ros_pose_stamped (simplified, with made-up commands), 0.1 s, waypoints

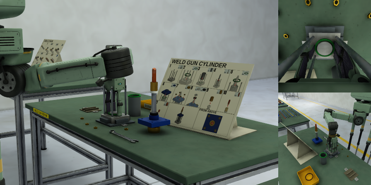R 662 69 51, 0 0 -100, 1 100 0, 58. Base. Camera -193 -1353 408, 56 81 -17, 82 -57 0
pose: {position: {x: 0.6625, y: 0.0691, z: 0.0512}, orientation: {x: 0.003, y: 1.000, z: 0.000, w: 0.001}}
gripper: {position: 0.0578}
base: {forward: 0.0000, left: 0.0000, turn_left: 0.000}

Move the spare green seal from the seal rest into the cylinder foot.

pose: {position: {x: 0.6627, y: 0.0691, z: 0.0507}, orientation: {x: 0.000, y: 1.000, z: -0.001, w: 0.000}}
gripper: {position: 0.0700}
base: {forward: -0.0001, left: -0.0001, turn_left: 0.000}
